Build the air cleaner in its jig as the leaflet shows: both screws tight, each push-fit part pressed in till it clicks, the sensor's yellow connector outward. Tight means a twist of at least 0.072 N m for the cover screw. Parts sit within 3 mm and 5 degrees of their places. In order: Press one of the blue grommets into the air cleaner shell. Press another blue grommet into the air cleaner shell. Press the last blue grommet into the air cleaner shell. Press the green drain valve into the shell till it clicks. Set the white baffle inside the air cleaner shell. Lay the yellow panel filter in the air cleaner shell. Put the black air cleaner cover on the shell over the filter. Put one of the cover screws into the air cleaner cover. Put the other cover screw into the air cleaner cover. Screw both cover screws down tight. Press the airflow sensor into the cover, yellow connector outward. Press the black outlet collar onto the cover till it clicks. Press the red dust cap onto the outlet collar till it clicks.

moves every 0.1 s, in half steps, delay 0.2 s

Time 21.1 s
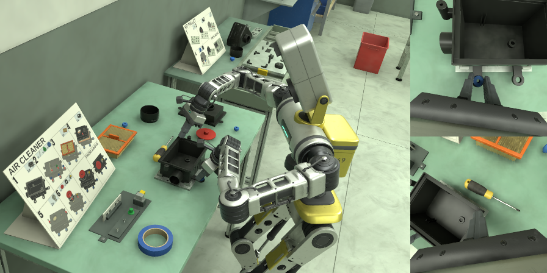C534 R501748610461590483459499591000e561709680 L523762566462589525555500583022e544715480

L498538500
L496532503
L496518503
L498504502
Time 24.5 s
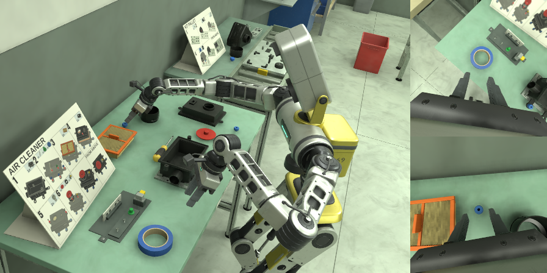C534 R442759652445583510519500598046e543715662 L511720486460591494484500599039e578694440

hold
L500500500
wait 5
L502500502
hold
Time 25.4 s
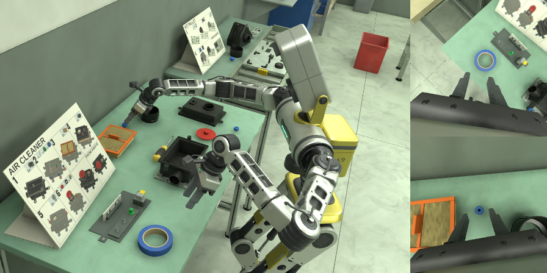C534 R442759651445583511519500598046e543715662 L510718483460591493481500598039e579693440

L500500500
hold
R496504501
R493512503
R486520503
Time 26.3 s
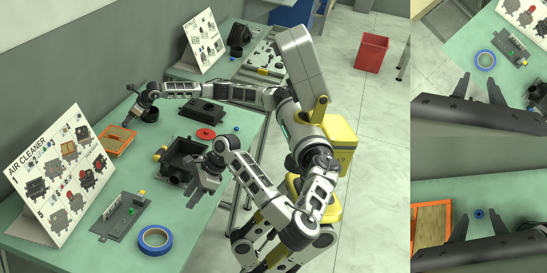C534 R439764652445583511519500598046e540716658 L510718484460591493481500598039e579693440

R496506501
hold
R500500500
R500500500500500500460
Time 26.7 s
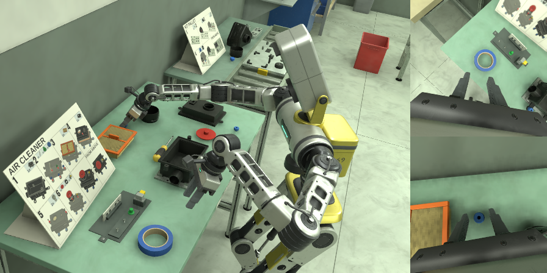C534 R437767653445583511519500598046e539717655 L510718484460591493481500598039e579693440

R500500500500500500460
R500500500500500500460
R502500500500500500490
R500500500500500500490
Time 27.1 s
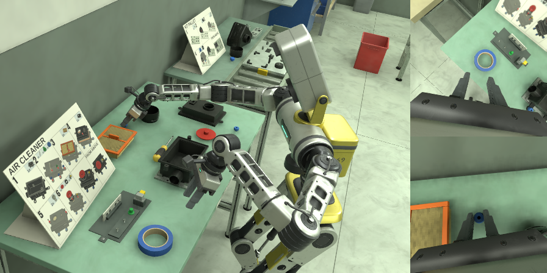C534 R437767653445583511519500598022e539717655 L510718484460591493481500598039e579693440

R500500500500500500490
hold
hold
hold
hold
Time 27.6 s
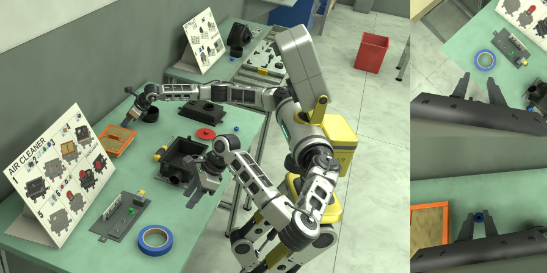C534 R437766653445583511519500598021e539717655 L510718484460591493481500598039e579693440

hold
R500488500
R500472500
R500446500
R498426500
R498416500
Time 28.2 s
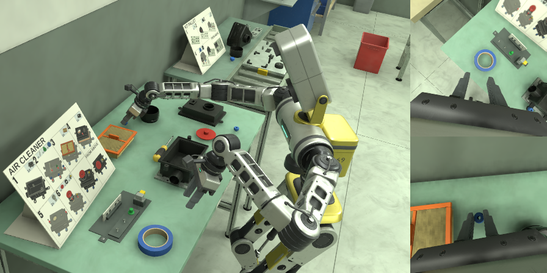C534 R437762653445583511519500598021e539716656 L510718484460591493481500598039e579693440

R500420498
R500440500
R500464502
R500484500
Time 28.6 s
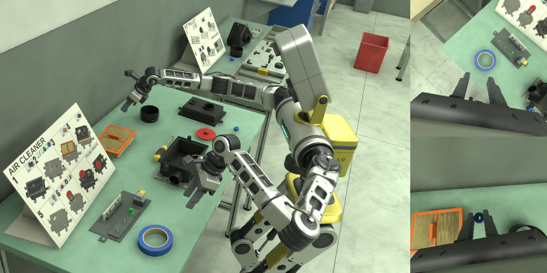C534 R437745653445583511519500598021e538709657 L510718483460591493481500598039e579693440

R500494500
hold
hold
B499500499
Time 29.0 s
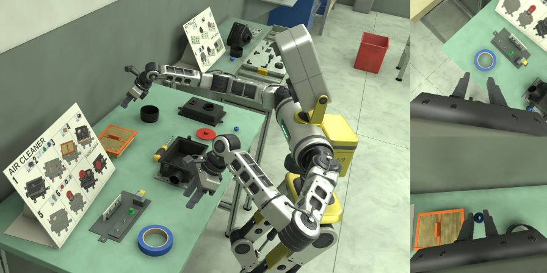C534 R437742653445583511519500598021e538707657 L510718484460591493481500598039e579693440

B496500492
B491500479
R503500504 B485500463
L501498504 B480501449
R503500504 B476502439
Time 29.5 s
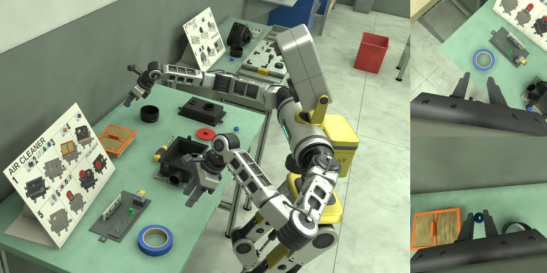C534 R441742658446583512522500598021e542707660 L510718487460592494484500599039e578693441

B473502433
R502500502 L500500500 B472502429
B473502430
R500500500 B474501434
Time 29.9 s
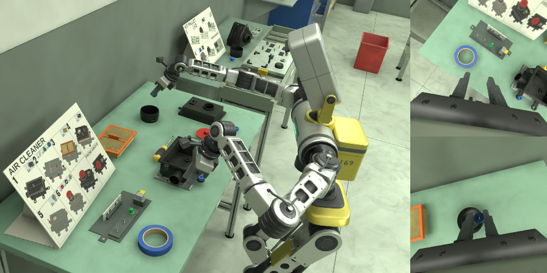C534 R471742688448583522539500592021e570707672 L508718507460592501501500600039e567693450

B477501442
B481501452
R498500498 B487501465
R495500497 B493500481
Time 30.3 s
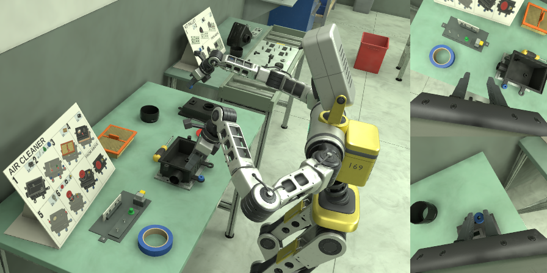C534 R510742715453583531556500583021e605707680 L511718531461591509521500598039e557693463

L500502498
R496502499 L499502496
hold
hold
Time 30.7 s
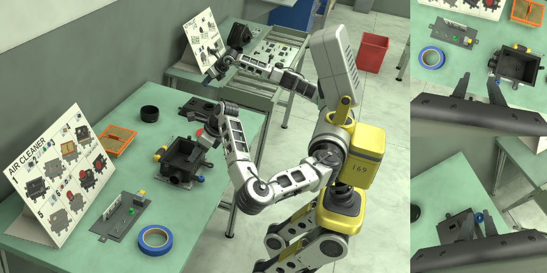C534 R524742722456583534562500579021e616707680 L512718538461591511528500596039e554693468

hold
R501500485500498500500 L495504507500504500500
R502502467500494500500 L487510515500510500492
R505504440500490500500 L473516530500520500500
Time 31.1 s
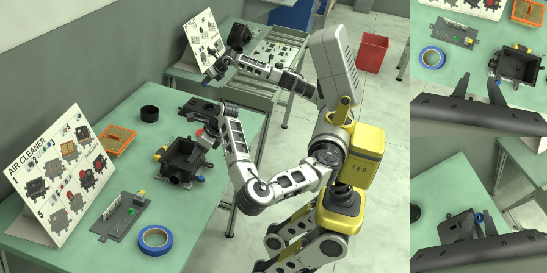C534 R524742722456583535562500579021e615707680 L512718538461591512528500596039e554693467

R508506415500484500500 L464522544500528500484
R511506398500482500500 L457528553500532500500
R511506390498480498500 L452530556500536502492
R510506384498480498500 L450532558500538502500
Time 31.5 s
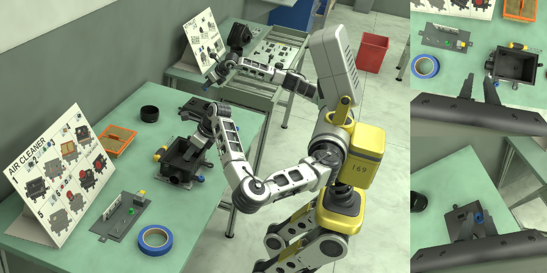C534 R525743710453582532556500583021e621710683 L507722544464592517541500591023e551695471

R510506384500480500500 L450532558500538500493
R510506384500478500500 L452532558500536500500
R510506384498478498500 L454532558500536502494
R510506382498480498500 L457538553502538502500
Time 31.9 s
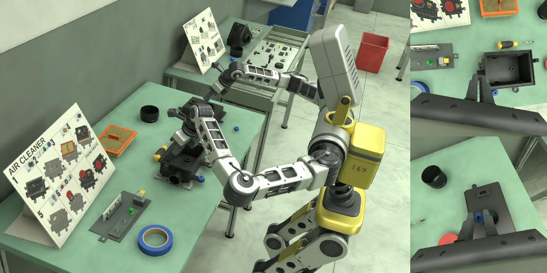C534 R527744685449582525543500590021e625712684 L497729557470592526564500577007e545698481

R510506382500480500500 L464544546502538502500
R510506384500478500500 L477552531500536502500
R513506386500478498500 L489558518500532502500
R511504386500480500500 L496552509500522500500
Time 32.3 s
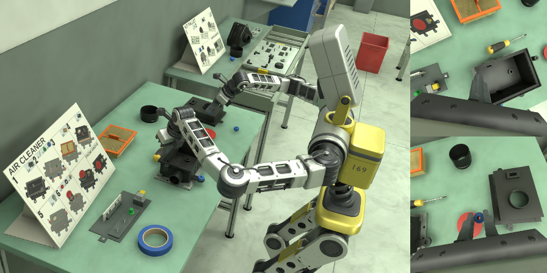C534 R529745660446583516528500596021e622715682 L488737568478591534583500556000e541702492

R511504386500480500500e461506475 L499540504500512500500
R511506386498480500500e458504471 L500528502
R509510388500480500500 L500520500
R496526405500478500500 L500518500500500500500
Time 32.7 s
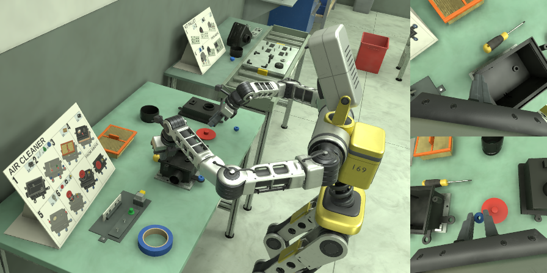C534 R531746638444583509515500599021e615717677 L486747571483592537591500541000e541707496

R480542428498480498500
R474542462498486498500
R479530488500490500500
R488518500
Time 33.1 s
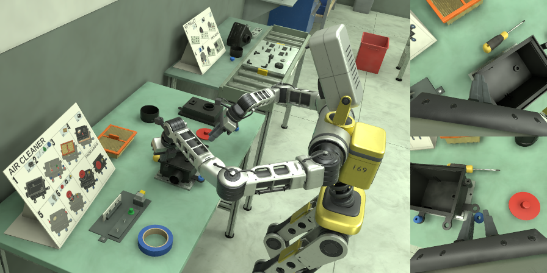C534 R531751614444583499498500600021e606720670 L486749571483591538592501540000e541707495

hold
R498500500
hold
hold
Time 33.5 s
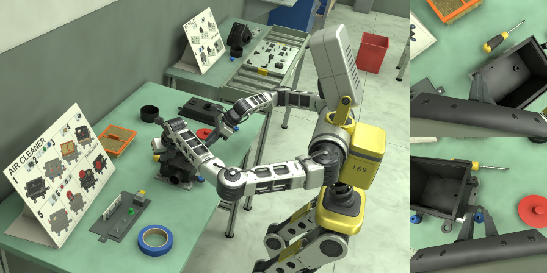C534 R528755613444583496493500600021e605722668 L486749571483591538592501540000e541707495

hold
R496502501
R494502501
hold
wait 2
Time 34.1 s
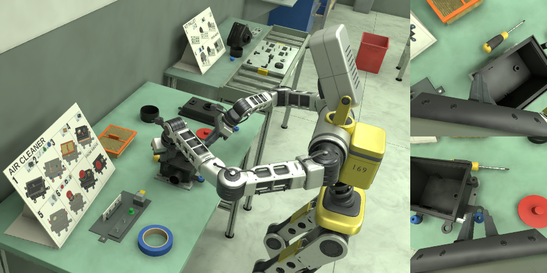C534 R528755613444583497494500600021e605722668 L486749571483591538592501540000e541707495

R492506500
R485512499
R479518496
R475520497
R484520499
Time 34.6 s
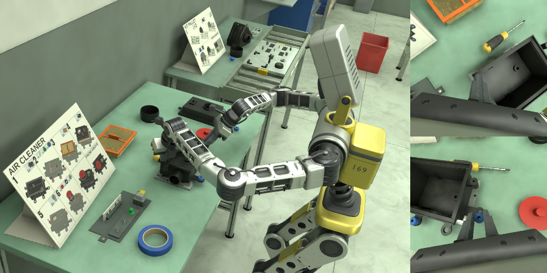C534 R526756613444583496493500600021e605722668 L486749571483591538592501540000e541707495

R494518499
R498514500
R498510500
hold
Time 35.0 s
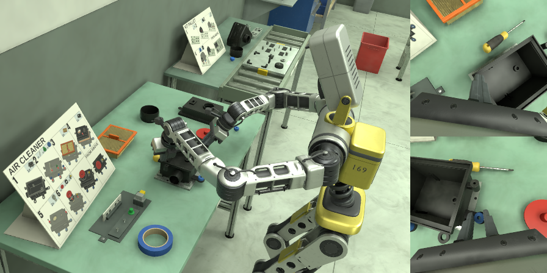C534 R523760612444583496494500600022e603724666 L486749571483591538592501540000e541707495

hold
hold
hold
hold
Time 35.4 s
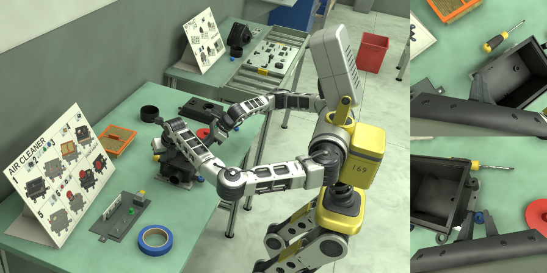C534 R523761612444583497494500600022e604724666 L486749571483591538592501540000e541707495

R498510500
R498520500
R498526500
R498534500
hold
R498530498
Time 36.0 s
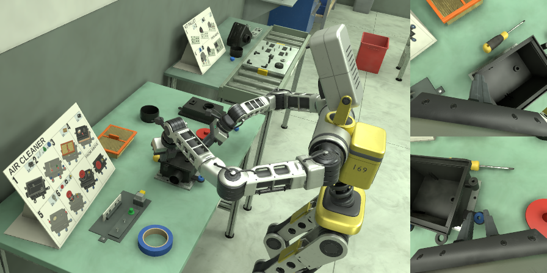C534 R523762612443582496494500600022e604725666 L486749571483591538592501540000e541707495

R498516498
R498502498
R498498498
hold
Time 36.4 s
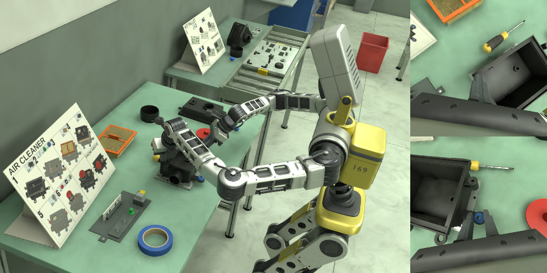C534 R523762612443582497494500600022e604725666 L486749571482591538592501540000e541707495

hold
hold
R498500498500500500514
hold
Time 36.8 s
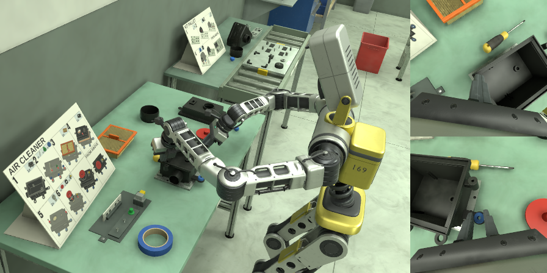C534 R523762612444583497494500600022e604725665 L486749571483591538592501540000e541707495

hold
R498502502
hold
hold
hold
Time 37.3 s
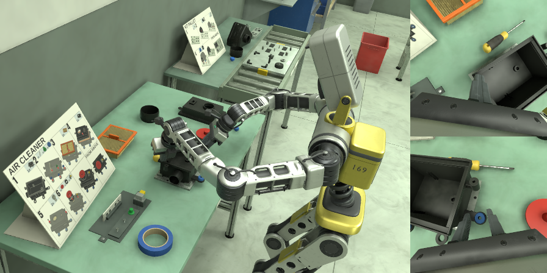C534 R523761612444583497494500600036e603725665 L486749571483591538592501540000e541707495

hold
hold
hold
R498504500
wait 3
R506490501
R518478507
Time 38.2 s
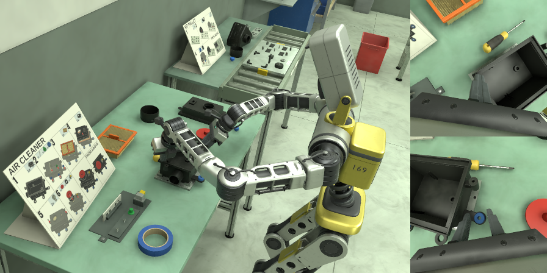C534 R523762612444583497494500600036e604725665 L486749571483591538592501540000e541707495

R536476530499508496500
R553480555499516494503
R563484575498522492500
R570490586500524490500
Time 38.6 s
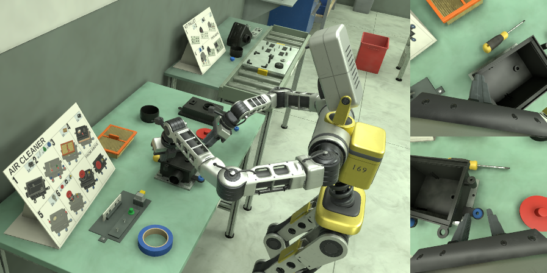C534 R528758615445583498496500600036e606723669 L486749571483591538592501540000e541707495

R572490590500526490500
R574490590498528490504
R574490590498528490500e580470544
R574492590498526488500
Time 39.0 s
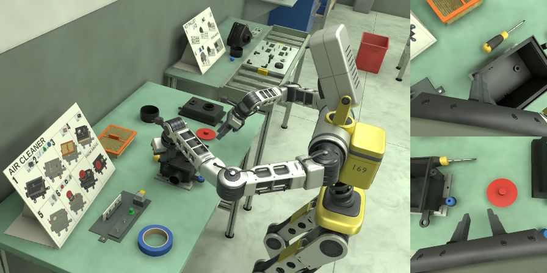C534 R543754632450586507513500599039e620720679 L486749571483591538592501540000e541707495

R572492590498526488500
R570496588498528490503
R554516577496528491500
R532536563496526491500
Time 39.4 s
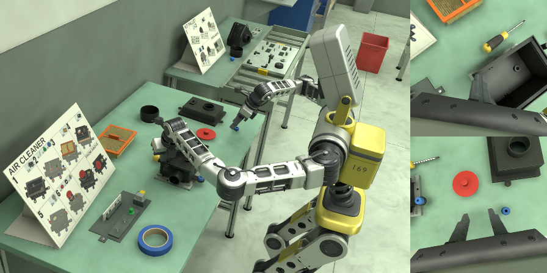C534 R559752651458590514533500594043e638714687 L486749571483591538592501540000e541707495

R510540541498520492500
R496534519499512494500
R493520505
hold
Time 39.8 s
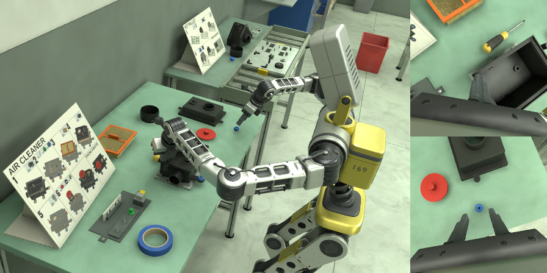C534 R568757665466592519550500587046e649712689 L486749571483591538592501540000e541707495

R498502498500500500500
hold
hold
R494506501
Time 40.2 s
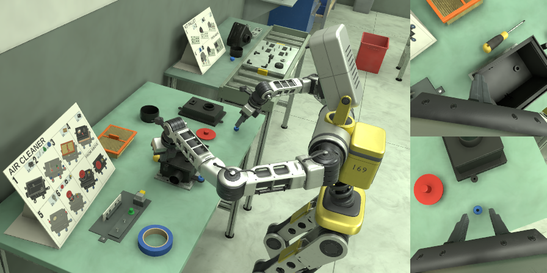C534 R567760665468593519552500586046e648713689 L486749571483591538592501540000e541707495

R489514504
R485526505
R483530505
R487526505
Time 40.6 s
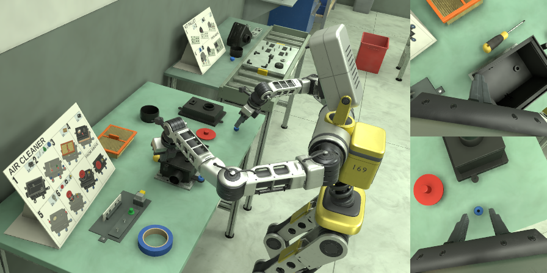C534 R566761666468593519552500586046e647714689 L486749571483591538592501540000e541707495

R491520506
R494512503
hold
hold
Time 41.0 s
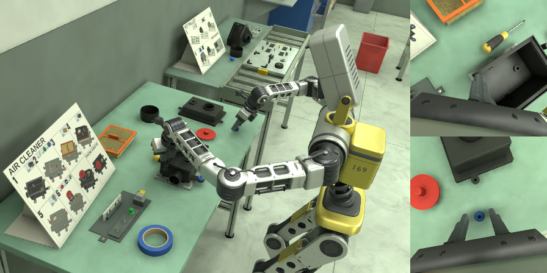C534 R564766667468593519552500586046e645716688 L486749571483591538592501540000e541707495

R498500500500500500460
R498502500500500500460
R498502500500500500460
hold
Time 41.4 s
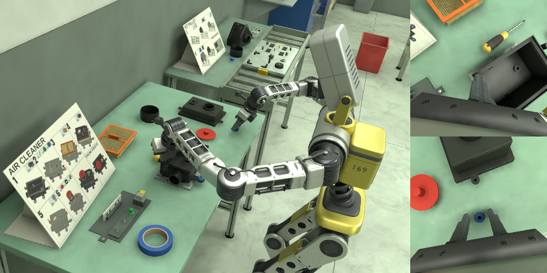C534 R563767667468593519552500586026e645716688 L486749571483591538592501540000e541707495

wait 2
R498488500
R497474496
R492464477500494500500
R483462452500488500500
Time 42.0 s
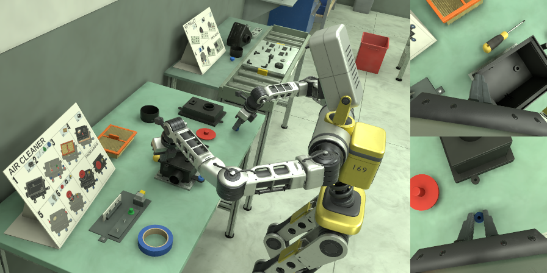C534 R563766667468593519552500586021e645716688 L486749571483591538592501540000e541707495

R472468426500482500500e445502490
R466478407500478498500
R464484399500476498500
R464486399500474500500
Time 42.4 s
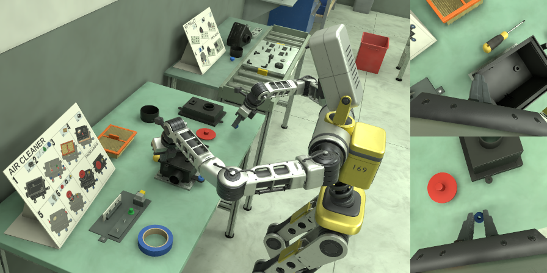C534 R560758657466592517545500590021e638716687 L486749571483591538592501540000e541707495

R464484399498474500500
R464484399498476500500
R464484399500476500500
R466484399500474500500
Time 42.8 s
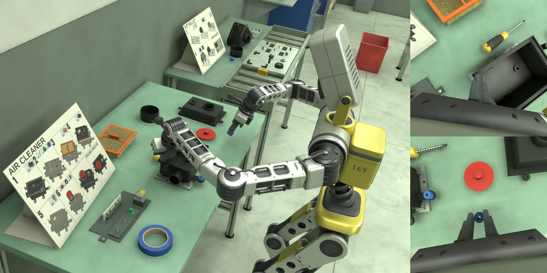C534 R553754635464593510527500596021e621718680 L486749571483591538592501540000e541707495

R466484399500474500500
R466484399498476500500
R464486399498476500500
R463492405500474500500
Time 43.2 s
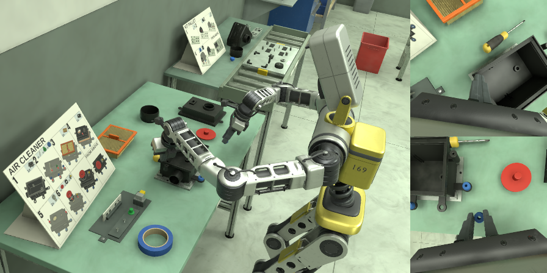C534 R545751613463593503508500600021e604719669 L486749571483591538592501540000e541707495

R465512421500474502500
R464534442498476502500
R474538468498482500500
R484530489498490500500
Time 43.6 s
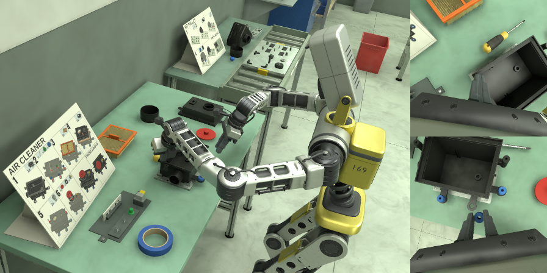C534 R538749593463593497490500599021e592717655 L486749571483591538592501540000e541707495

R492518500
R496508503
hold
hold
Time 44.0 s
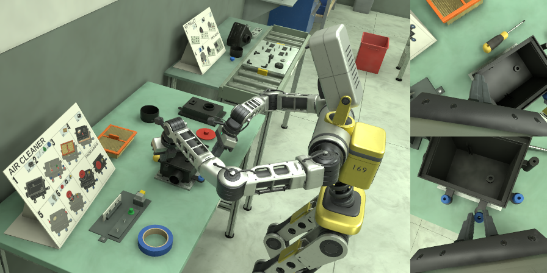C534 R534756588463592492481500598021e592720653 L486749571483591538592501540000e541707495

R492510502502500500500
R486520501502498498500
R487526498
R491524498
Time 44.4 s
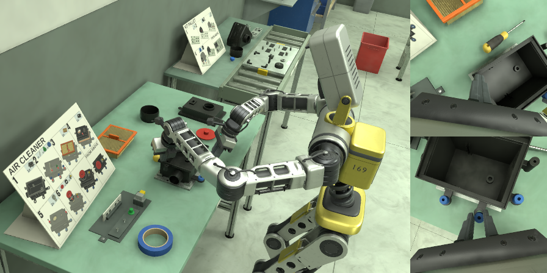C534 R533757589463593493481500598021e592720652 L486749571483591538592501540000e541707495

R496520499
R498514500
hold
hold
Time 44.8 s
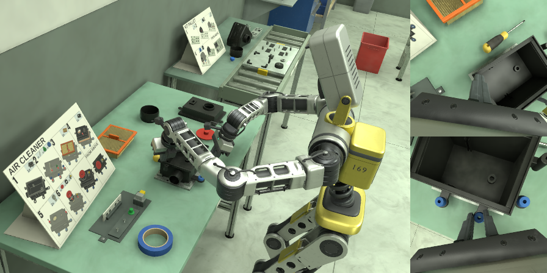C534 R532761588463593492480500598021e592722651 L486749571483591538592501540000e541707495

hold
R498510502
R498520502
R498528502
R498536502
R498536502
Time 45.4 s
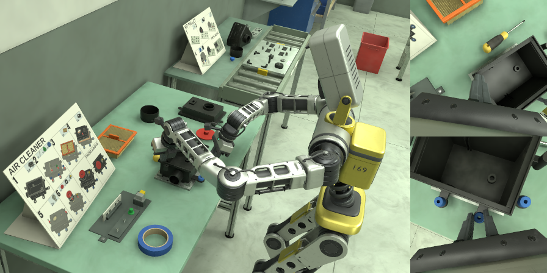C534 R532762588463592492480500598022e592723652 L486749571483591538592501540000e541707495

R498532502
R498518502
R498504502
R498500502
